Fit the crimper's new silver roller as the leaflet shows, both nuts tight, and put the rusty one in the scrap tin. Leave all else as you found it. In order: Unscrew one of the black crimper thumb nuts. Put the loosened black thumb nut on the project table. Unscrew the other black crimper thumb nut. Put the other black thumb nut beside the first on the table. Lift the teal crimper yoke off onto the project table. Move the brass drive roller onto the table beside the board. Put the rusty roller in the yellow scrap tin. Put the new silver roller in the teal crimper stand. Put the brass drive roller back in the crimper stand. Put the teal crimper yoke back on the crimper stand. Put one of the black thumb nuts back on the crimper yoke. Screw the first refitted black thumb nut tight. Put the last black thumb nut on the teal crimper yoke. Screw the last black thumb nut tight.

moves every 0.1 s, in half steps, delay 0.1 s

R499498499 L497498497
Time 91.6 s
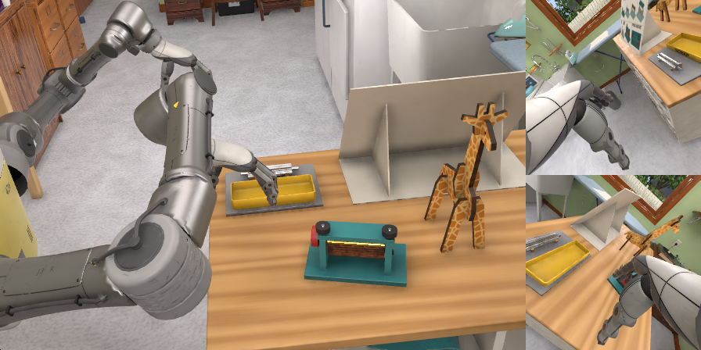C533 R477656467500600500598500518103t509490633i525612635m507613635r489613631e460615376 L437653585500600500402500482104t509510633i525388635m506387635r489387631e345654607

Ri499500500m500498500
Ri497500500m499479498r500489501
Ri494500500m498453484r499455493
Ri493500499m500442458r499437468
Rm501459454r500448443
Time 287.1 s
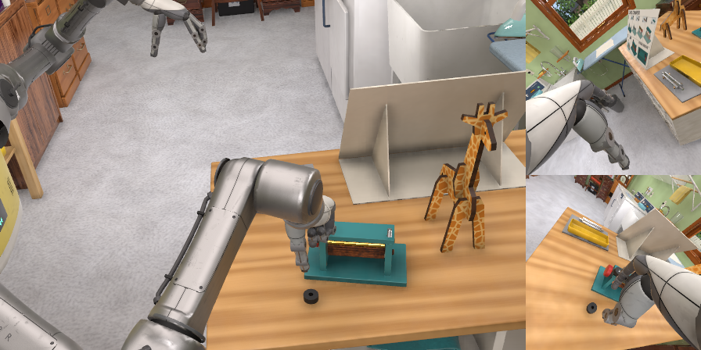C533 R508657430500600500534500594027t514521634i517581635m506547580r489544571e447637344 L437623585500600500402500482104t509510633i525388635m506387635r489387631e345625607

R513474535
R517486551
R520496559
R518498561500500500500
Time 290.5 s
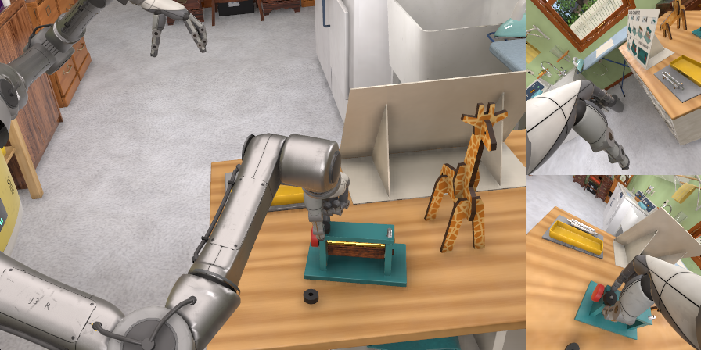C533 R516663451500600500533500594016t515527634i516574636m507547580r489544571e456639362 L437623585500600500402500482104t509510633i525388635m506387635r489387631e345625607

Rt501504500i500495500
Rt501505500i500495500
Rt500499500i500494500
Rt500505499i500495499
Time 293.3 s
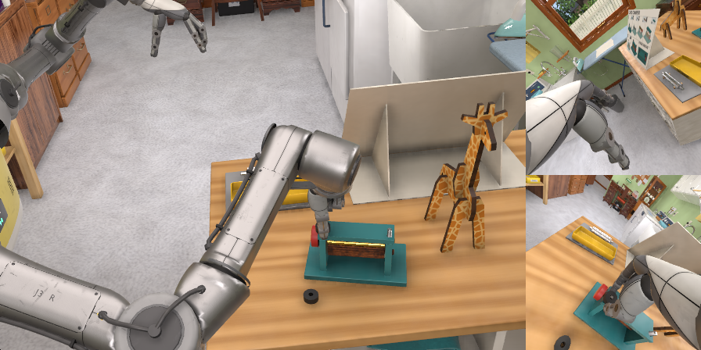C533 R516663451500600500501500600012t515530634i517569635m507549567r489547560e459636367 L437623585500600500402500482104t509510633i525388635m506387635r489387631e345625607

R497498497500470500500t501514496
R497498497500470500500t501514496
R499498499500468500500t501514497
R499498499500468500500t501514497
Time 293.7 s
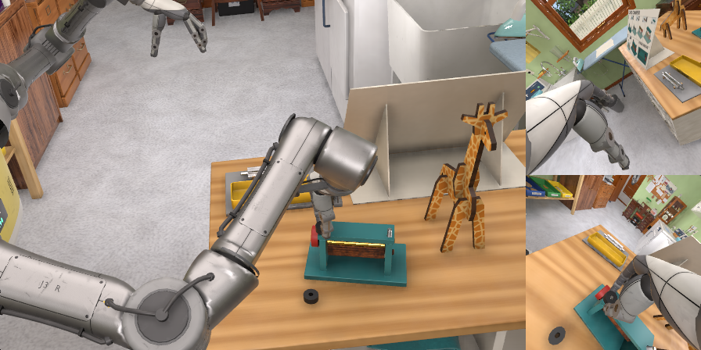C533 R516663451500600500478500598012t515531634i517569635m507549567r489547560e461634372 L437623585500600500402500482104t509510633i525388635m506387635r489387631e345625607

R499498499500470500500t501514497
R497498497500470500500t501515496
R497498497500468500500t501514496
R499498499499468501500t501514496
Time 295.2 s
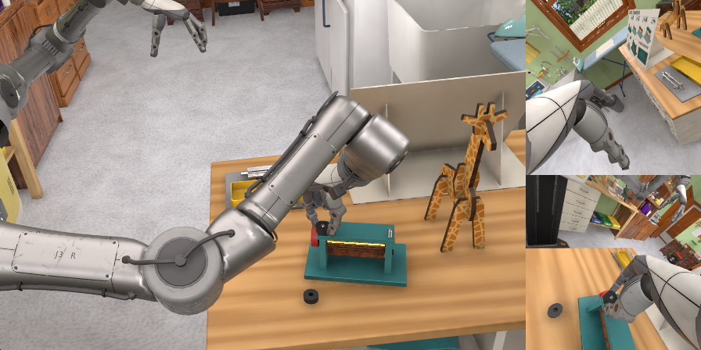C533 R516663451499600500435500576014t515529634i517570636m507549567r489547560e465628387 L437623585500600500402500482104t509510633i525388635m506387635r489387631e345625607

Ri500501500
Rt500499500
Rt500497500i500503500
Rt499497500
Ri500503500m500500501r500499501
Rt500499500m500499506r500498505
Rt500501500m500498508r500497507
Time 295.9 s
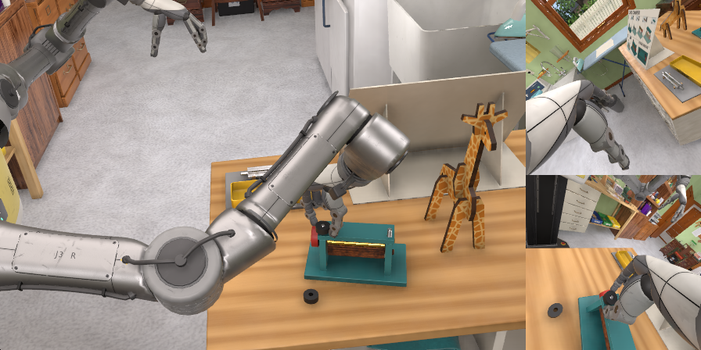C533 R516663451499600500435500576019t515526634i517574636m507549568r489546561e465628387 L437623585500600500402500482104t509510633i525388635m506387635r489387631e345625607

Rm500498508r500497507
Rm500500506r500499506
Rm500499503
Rm500500502
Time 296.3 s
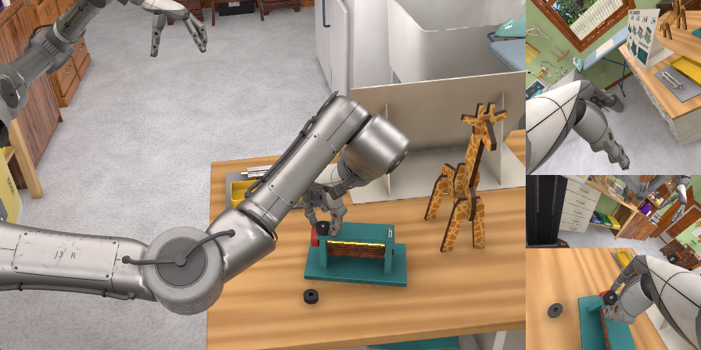C533 R516663451499600500435500576017t515527634i517575636m507547578r489543570e465628387 L437623585500600500402500482104t509510633i525388635m506387635r489387631e345625607

R497498497500504500500m500500502r500500501
R497498497500526500500
R497498497500550500500m500501501
R497500494501560499500
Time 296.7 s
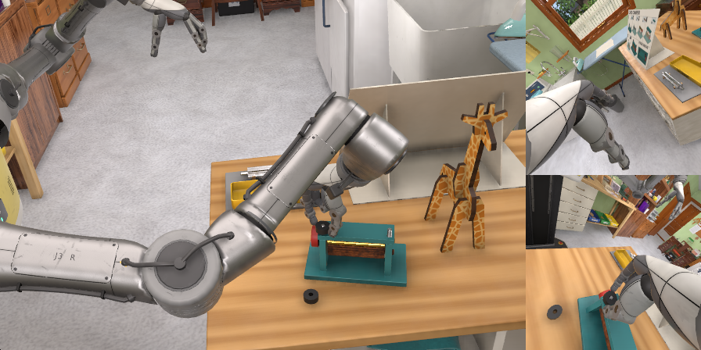C533 R516663451499600499445500584017t515527634i517575636m507546580r489543571e463630381 L437623586500600500402500482104t509510633i525388635m506387635r489387631e345625607

R497498494501562499500
R499498496503564500500
R499498496503564500500
R497500497501564499500
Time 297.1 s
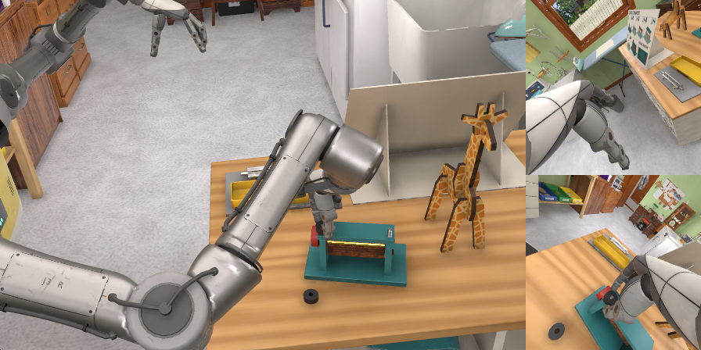C533 R516663450499600500488500599017t515527634i517575636m507547580r489543571e459636369 L437623585500600500402500482104t509510633i525388635m506387635r489387631e345625607

R497500497501564499500
R497498497501564499500
R497498497500564500500
R499500499500562500500
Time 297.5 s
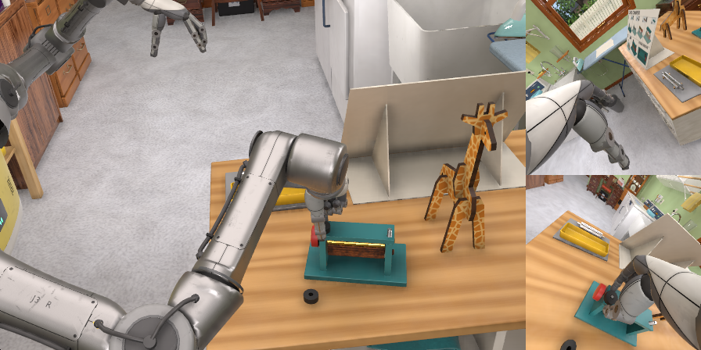C533 R516663450500600500534500594017t515527634i517575636m507547580r489543571e456640362 L437623585500600500402500482104t509510633i525388635m506387635r489387631e345625607

R499500499501562499500
R499498499501562499500
R497498500500564500500
R499500499499564499500
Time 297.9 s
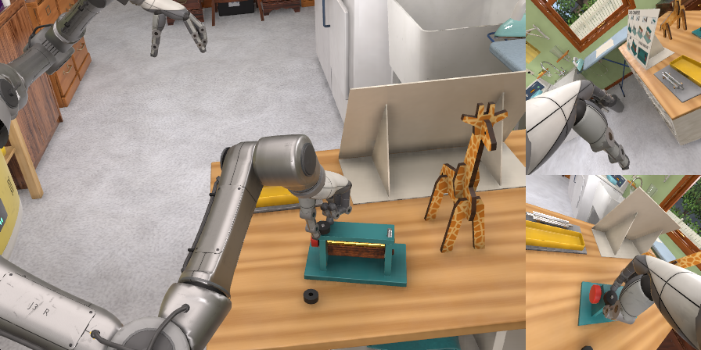C533 R516662450500600501572500569017t515527634i517575636m507547580r489543571e455644362 L437623585500600500402500482104t509510633i525388635m506387635r489387631e345625607

R499500499499562499500
R499500499499562499500
R499500499499564501500
R497500497499564501500
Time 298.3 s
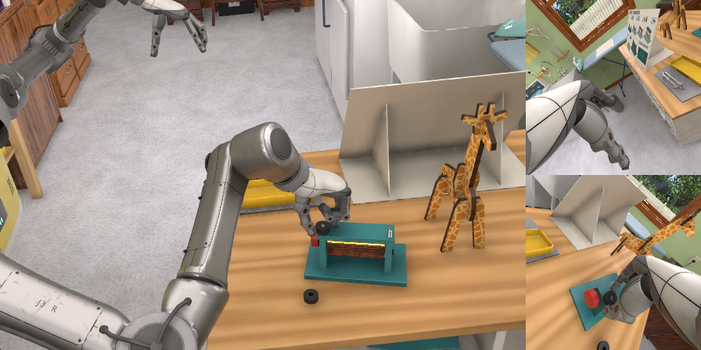C533 R516663450500600501596500529017t515527634i517575636m507547580r489543571e456647369 L437623585500600500402500482104t509510633i525388635m506387635r489387631e345624607

R499498499497564500500
R499498499497562500500
R497498500497562500500
R496500501497562500500
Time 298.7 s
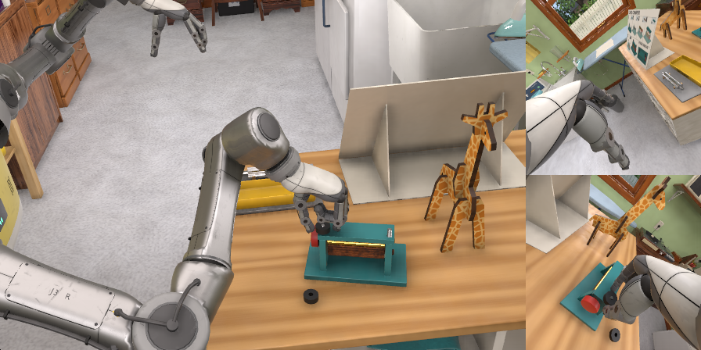C533 R516662450500600501599500483017t515527634i517575636m507547580r489543571e458648381 L437623585500600500402500482104t509510633i525388635m506387635r489387631e345624607

R496498501497560500500
R499498499497554500500t500499500
R500498492499550501500
R499498493500548503500
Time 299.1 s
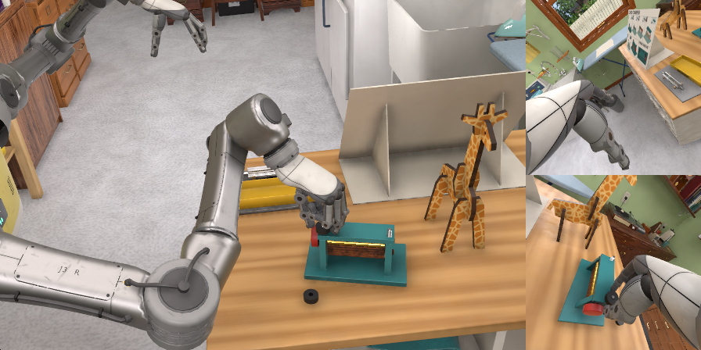C533 R516663451501600500583499445017t515527634i517575635m507547580r489543571e463633385 L437623585500600500402500482104t509510633i525388635m506387635r489387631e345624607

R499498496500546503500i499500500
R500498497499532501500
hold
R497496497
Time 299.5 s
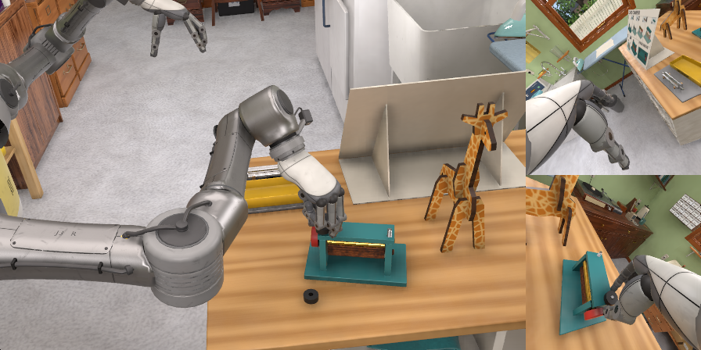C533 R516663450500600499565499424018t515526634i516575635m507547580r489543571e466620388 L437623586500600500402500482104t509510633i525388635m506387635r489387631e345624607

hold
hold
hold
hold
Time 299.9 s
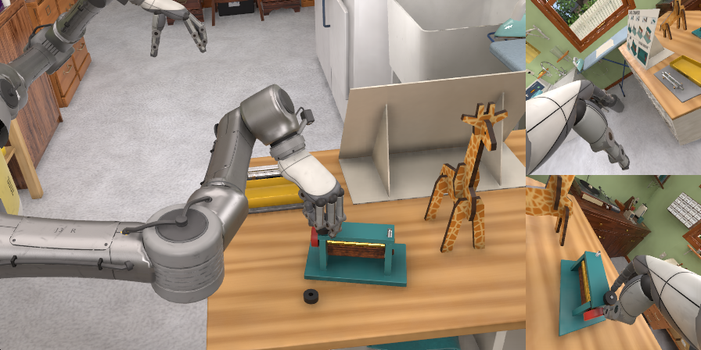C533 R516663450500600499565499424018t515526634i516575635m507547580r489543571e466620388 L437623585500600500402500482104t509510633i525388635m506387635r489387631e345624607

hold
Rt500501500i500499500
Rt501504500i500495500
Rt501505500
Rt501505500i500494500
Rt500499500
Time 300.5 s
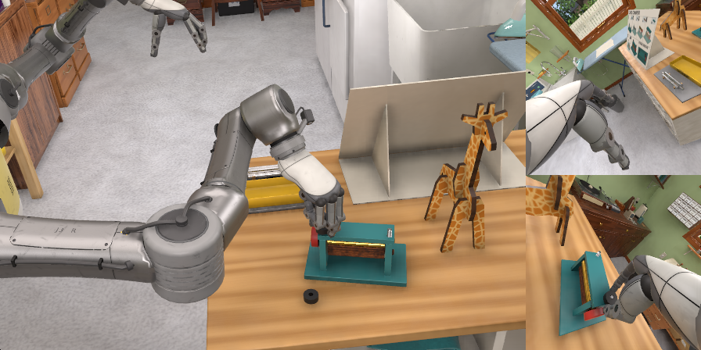C533 R516663450500600499565499424013t515530634i516571636m507547580r489543571e466620388 L437623585500600500402500482104t509510633i525388635m506387635r489387631e345624607

Rt500504499i501494499
Rt501510498i502489497m500500497r500500497
Rt501515496i502485495
Rt501514496m500500496r500500497
Rt501515496i502485495m500500497r500500497
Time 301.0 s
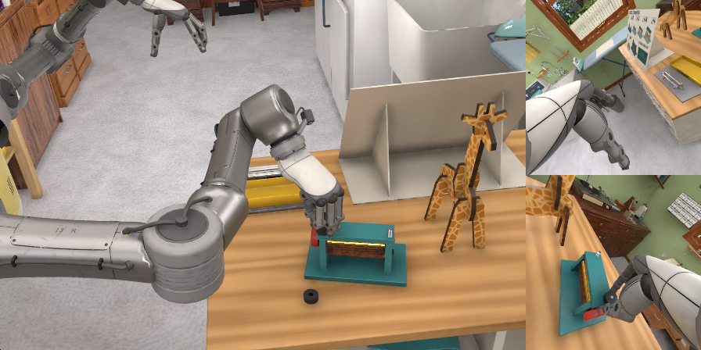C533 R516663450500600499565499424011t515531634i516569635m507547576r489544568e466620388 L437623585500600500402500482104t509510633i525388635m506387635r489387631e345624607

Rt501515496m500500497r500500497
Rt501515496m500500497r500500497
Rt501515496m500500497r500501497
Rt501515496m500500497r500501497
Rt501515496m500500497r500501497
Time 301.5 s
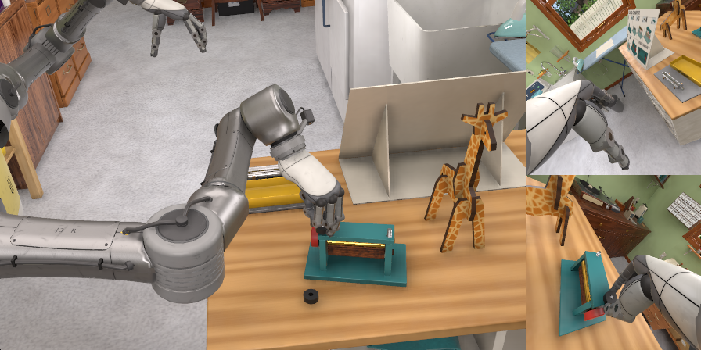C533 R516663450500600499565499424011t515531634i516569635m507547572r489544564e466620388 L437623585500600500402500482104t509510633i525388635m506387635r489387631e345624607

Rt501515496m500500497r500501498
Rt501515496m500500497r500501498
Rt501515496m500501498r500501499
Rt501515496r500501499
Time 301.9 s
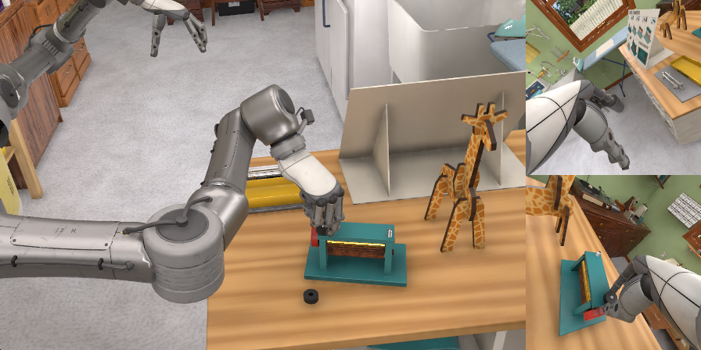C533 R516663450500600499565499424011t515531634i516569635m507548568r489546561e466620388 L437623585500600500402500482104t509510633i525388635m506387635r489387631e345624607

Rt501515496
Rt501515496
R499498499500478500500t501515496
R499498499500448500500t501515496
R497498497503430500500t501515496
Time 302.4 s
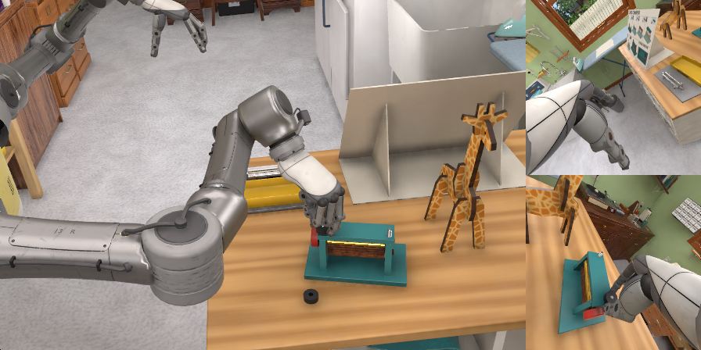C533 R516663450500600499577499437011t515531634i516569635m507548568r489546560e465619383 L437623585500600500402500482104t509510633i525388635m506387635r489387631e345625607

R499498496503426500500t501515496
R499498496503424500500t501515496
R497498497501424501500t501515496
R497498497501424501500t501515496
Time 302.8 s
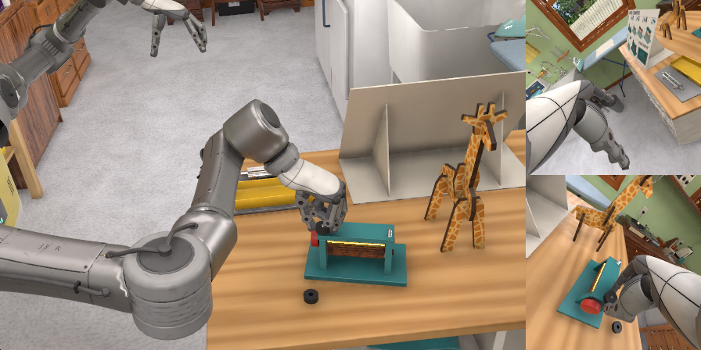C533 R516663450500600499599500487011t515531634i516569635m507548568r489546560e462618369 L437623585500600500402500482104t509510633i525388635m506387635r489387631e345625607

R497498497503426500500t501514496
R497498497503426500500t501514496
R500498497503424500500t501514496
R500498497503424500500t501514496
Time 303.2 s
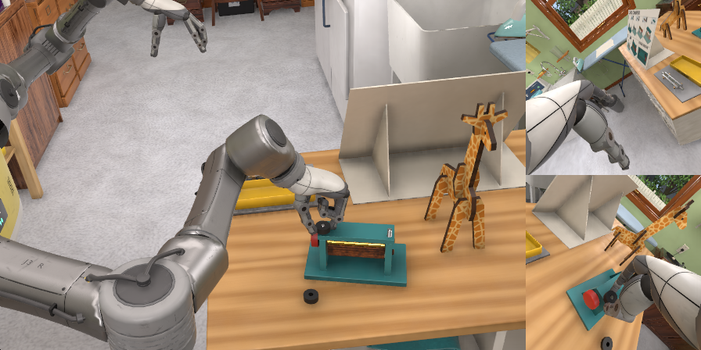C533 R516663450500600499591501541011t515531634i516569635m507548568r489546560e458618358 L437623585500600500402500482104t509510633i525388635m506387635r489387631e345625607

R497498497503426500500t501515496
R499498496503430500500t501514496
R500498497503436503500t501514496
R500498497501440501500t501514496
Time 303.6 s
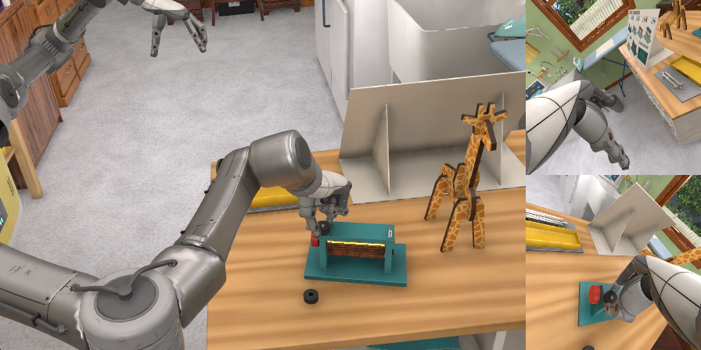C533 R516663450500600499560500580011t515531634i516569635m507548568r489546560e456615353 L437623585500600500402500482104t509510633i525388635m506387635r489387631e345625607

R499498499501442501500t501514496
R497498497501440501500t501515496
R499498496501436501500t501515496
R500498497501432501500t501514496
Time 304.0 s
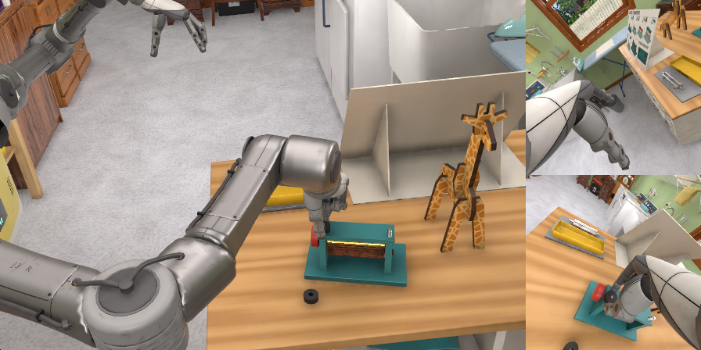C533 R516663450501600500519500598011t515531634i516569635m507548568r489546560e458615357 L437623585500600500402500482104t509510633i525388635m506387635r489387631e345625607

R499496499500430503500t501514497
R499498499500432503500t501514497
R499498499499432501500t501514496
R497498497500432500500t501514496
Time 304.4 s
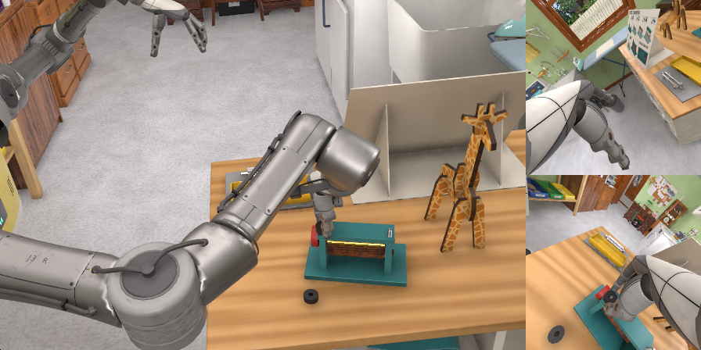C533 R516663451500600500470500595011t515532634i516570635m507548568r489546560e462618369 L437623585500600500402500482104t509510633i525388635m506387635r489387631e345625607

R497498497499434501500t501514496
R499498499499436501500t501514496
R499498499499436501500t501513496
R496498499499452501500t501513496
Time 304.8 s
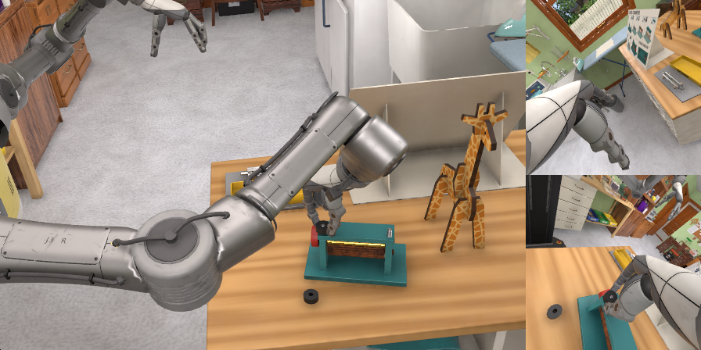C533 R516663451500600501430499571011t516532634i516570635m507548568r489546560e466617386 L437623585500600500402500482104t509510633i525388635m506387635r489387631e345624607

Rt501513496
R497496497497494500500t501514496
Rt501514496
R497498497500500500500t501514497
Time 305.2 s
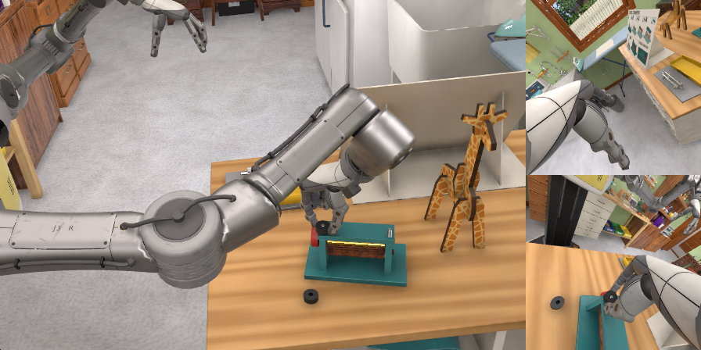C533 R516662451500600500423500563011t515532634i516570635m507548568r489546560e466616390 L437623585500600500402500482104t509510633i525388635m506387635r489387631e345624607

Rt501514497
R497496497t501514496
Rt501514496
R499496499t501514496
R497494497t501514496
R497498497t501514496
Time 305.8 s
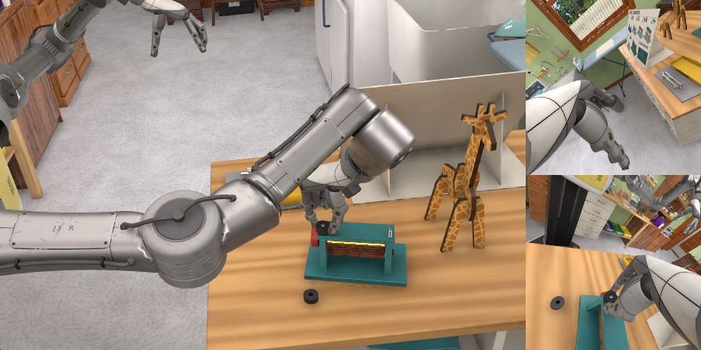C533 R516662451500600501423499564011t515532634i516570635m507548568r489546560e466616390 L437623585500600500402500482104t509510633i525388635m506387635r489387631e345625607

Rt501514496
Rt501514496
Rt501514496
Rt501514496
Rt501514496
Rt501514496
Rt501514496
Rt501514496
Rt501514496
Rt501514496
Rt501514496
Rt501514496
Rt501514496
Rt501514496
Rt501514496
Rt501514496
Rt501514496
Rt501514496
Rt501514496
R497498497t501513496i502485496
Rt500506498i501493498
Rt500500501i500500499
Rt500499500i500501500
hold
Rt500499499i500501500
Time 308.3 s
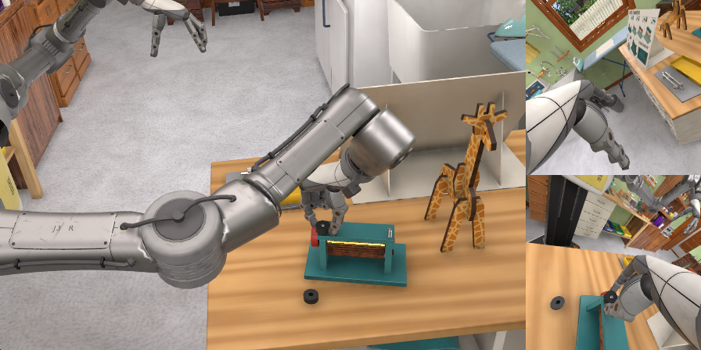C533 R516662451500600501423499564014t515529634i516572635m507548568r489546560e466616390 L437623585500600500402500482104t509510633i525388635m506387635r489387631e345625607

Rt500499500i500501500
Rt499497500i500503500
hold
Rm500499505r500498505
Rm500498508r500497507
Rm499498508r500497507
Rm499500503r500499506
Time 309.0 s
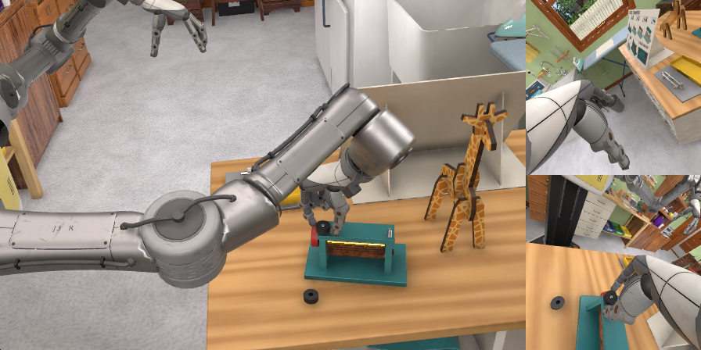C533 R516662451500600501423499564017t515527634i516575636m507547574r489544566e466616390 L437623585500600500402500482104t509510633i525388635m506387635r489387631e345625607

Rm500500502r500500504
Rm500500502
hold
Rm500500502r500500501
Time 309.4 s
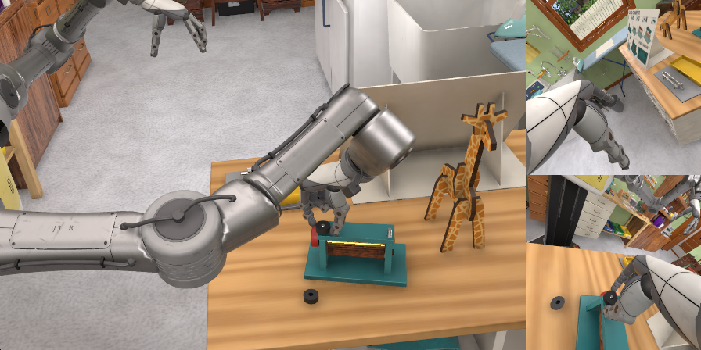C533 R516662451500600501423499564017t515527634i516575636m507546578r489543571e466616390 L437623585500600500402500482104t509510633i525388635m506387635r489387631e345625607

R497498497500516500500m500501502
R497498497500540500500
R497498497500556500500m500501502
R497500494501562499500
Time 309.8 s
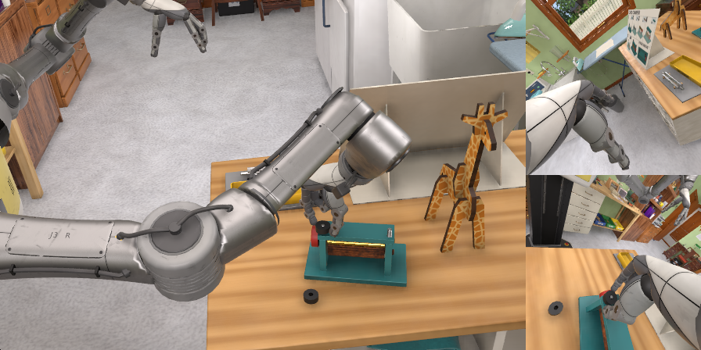C533 R516662451500600500440500580018t515527634i516575636m507547579r489543571e465618381 L437623585500600500402500482104t509510633i525388635m506387635r489387631e345625607

R497498494501564499500
R497498497503564500500
R497498497503564500500
R497498497501564499500
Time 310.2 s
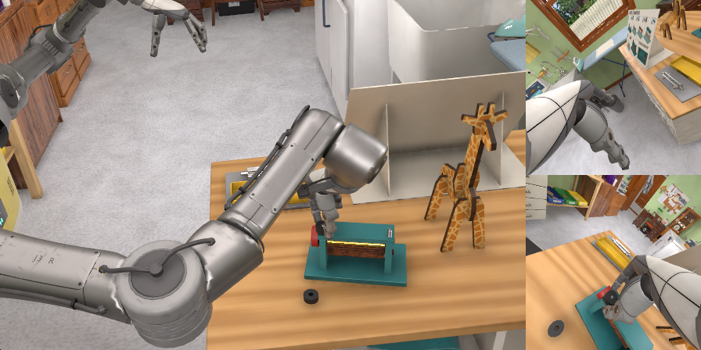C533 R516662450500600499482500598018t515527634i516575636m507547580r489543571e461620366 L437623585500600500402500482104t509510633i525388635m506387635r489387631e345625607

R497500497501564499500
R499500499501564499500
R499500499501564499500
R499498499501564499500
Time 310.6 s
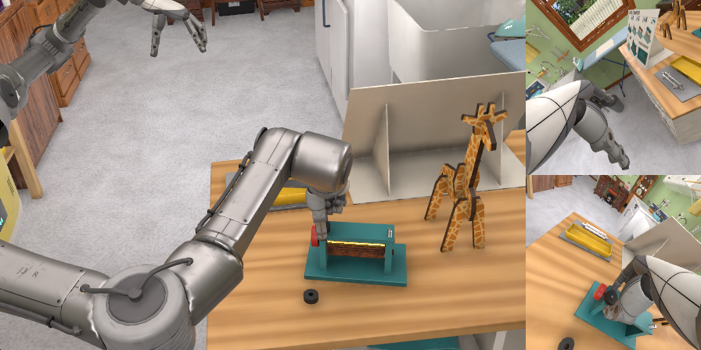C533 R516663450500600499528501596018t515527634i516575636m507547580r489543571e458619357 L437623585500600500402500482104t509510633i525388635m506387635r489387631e345625607

R497498497501564499500
R497498497501564499500
R499500499501564499500
R499500499501564499500
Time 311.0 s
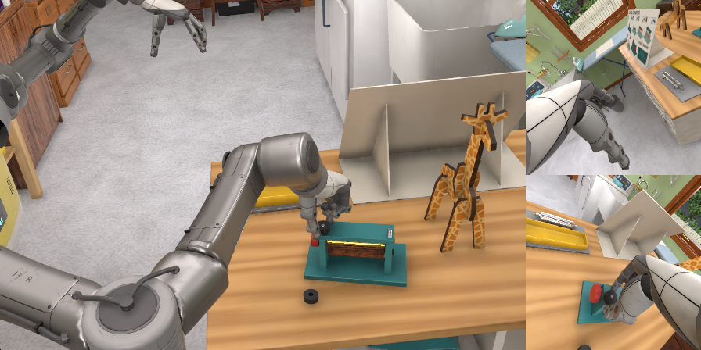C533 R516662450500600500569501573018t515527634i516575636m507547580r489543571e456620354 L437623585500600500402500482104t509510633i525388635m506387635r489387631e345625607

R499500499500562497500
R497500500499562499500
R497500500499564499500
R500498500499564499500
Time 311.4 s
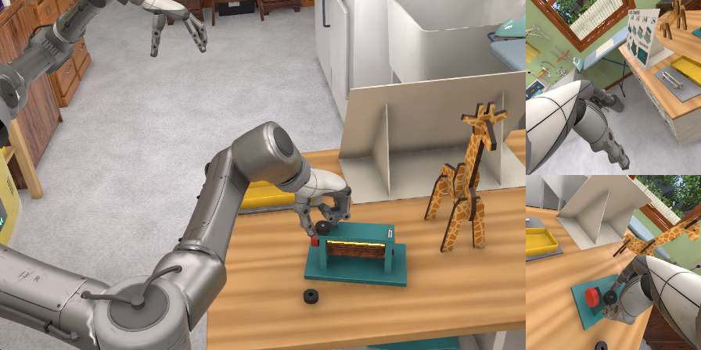C533 R516662450500600500594500534018t515527634i516575636m507547580r489543571e458623359 L437623585500600500402500482104t509510633i525388635m506387635r489387631e345625607

R499498499499564499500
R499498499499564501500
R499500499499562501500
R499498499497562500500
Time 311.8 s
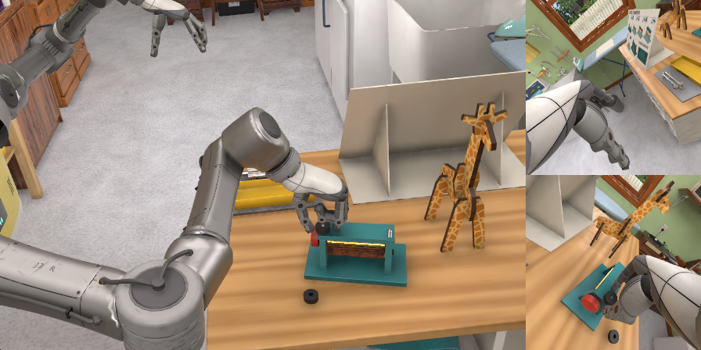C533 R516662450500600501599500488018t515527634i516575636m507547580r489543571e461625369 L437623585500600500402500482104t509510633i525388635m506387635r489387631e345624607

R499498499497562500500
R497498500497562500500
R497500500497560500500
R497500500497550500500
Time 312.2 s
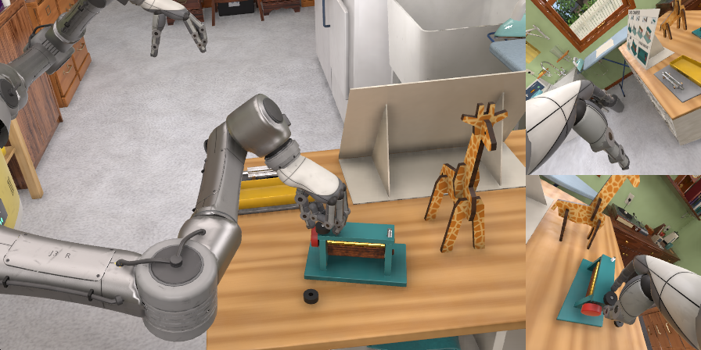C533 R516662450500600500584500446018t515527634i516575636m507547580r489543571e464628381 L437623585500600500402500482104t509510633i525388635m506387635r489387631e345624607

R497500497497528500500
hold
hold
R497498497
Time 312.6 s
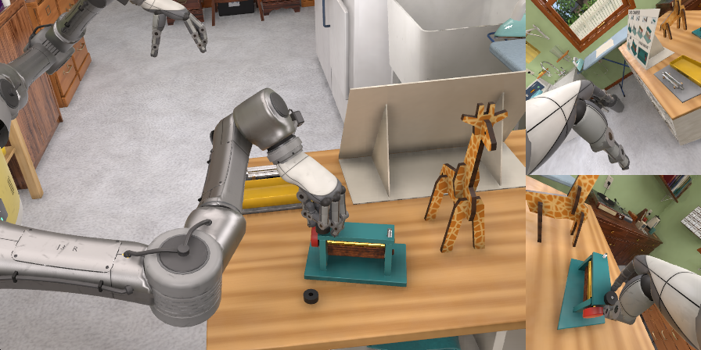C533 R516663450500600499577499436018t515527634i516575636m507547580r489543571e464628385 L437623585500600500402500482104t509510633i525388635m506387635r489387631e345624607

hold
hold
R497498497
hold
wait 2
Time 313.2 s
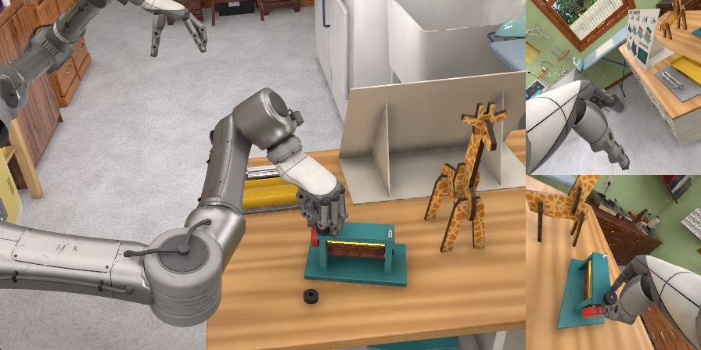C533 R516662450500600499577499436018t515527634i516575636m507547580r489543571e464628385 L437623585500600500402500482104t509510633i525388635m506387635r489387631e345624607

Rt500502500i500497500
Rt501505500i500494500
hold
Rt500504500i500494500
Rt500501500i500497500
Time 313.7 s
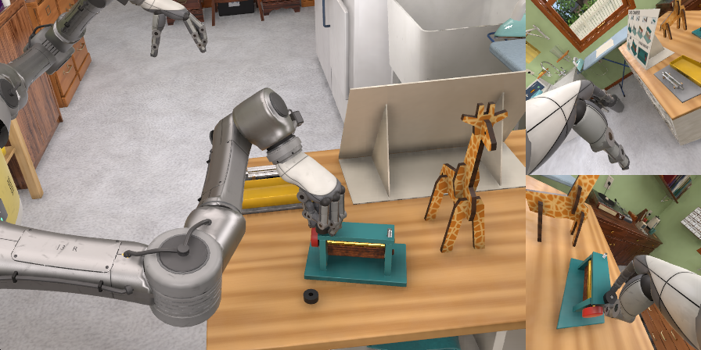C533 R516662450500600499577499436012t515530635i516571636m507547580r489543571e464628385 L437623585500600500402500482104t509510633i525388635m506387635r489387631e345624607

Rt500506499i501492498m500500498r500500499
Rt501512497i502487496m500500496r500500497
Rt501514496i502485495
Rt501514496m500500497r500500497
Rt501515496i502485495m500500497r500500497
Rt501515496m500500497r500500497
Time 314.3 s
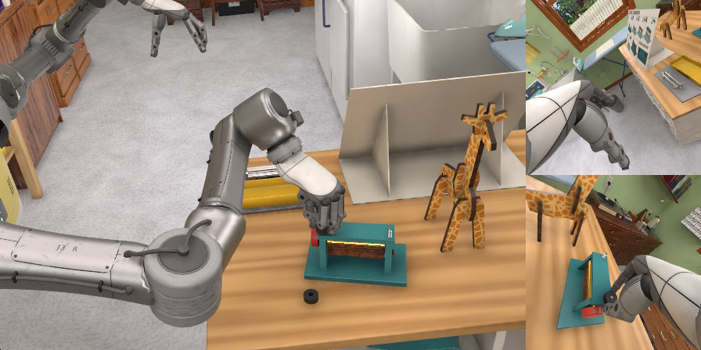C533 R516663450500600499577499436011t515531634i516569635m507547575r489543567e464628385 L437623585500600500402500482104t509510633i525388635m506387635r489387631e345624607

Rt501515496m500500497r500500497
Rt501515496m500500497r500501497
Rt501515496m500500497r500501497
Rt501515496m500500497r500501497
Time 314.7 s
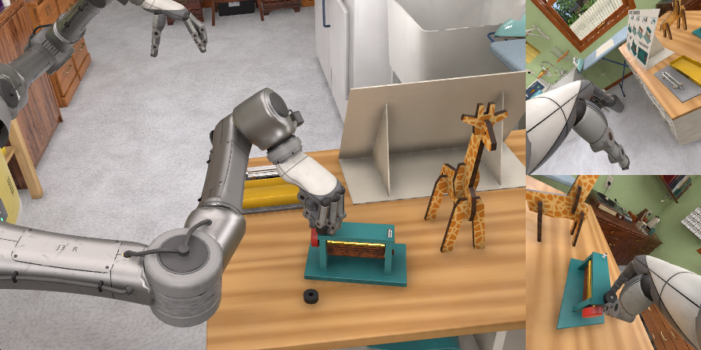C533 R516663450500600499577499436011t515531634i516569635m507547572r489544563e464628385 L437623585500600500402500482104t509510633i525388635m506387635r489387631e345624607

Rt501515496m500500497r500501498
Rt501515496m500501497
R499498499501488501500t501515496r500502499
R499498499501458501500t501515496
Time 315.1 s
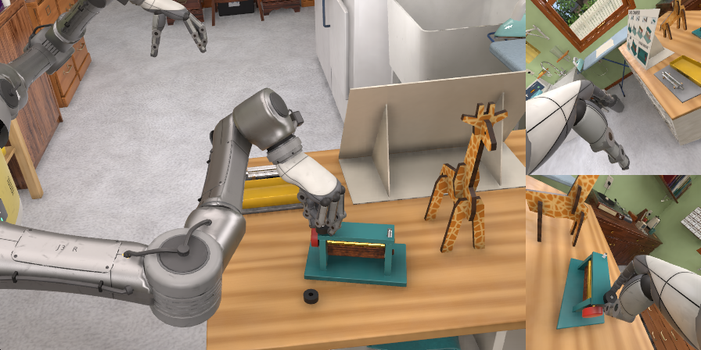C533 R516663450500600499579500439011t515531634i516569635m507548568r489545561e464628384 L437623585500600500402500482104t509510633i525388635m506387635r489387631e345624607

R497498497500430500500t501515496
R499498496501420499500t501515496
R499498496503420500500t501515496
R497498497501420501500t501515496
